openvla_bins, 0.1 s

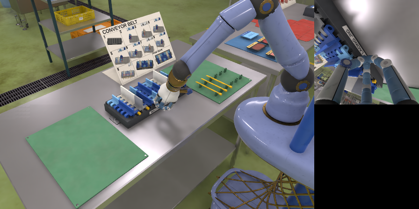R 19 5 1085, -29 52 80, -31 75 -59, 0, tips 0 -6 146, 5 3 146, -5 3 146. Base. Camera 725, 0 -78 -62

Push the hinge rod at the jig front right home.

126 127 129 128 128 128 49 128 128 128 128 128 128 128 128 128 128 128 128
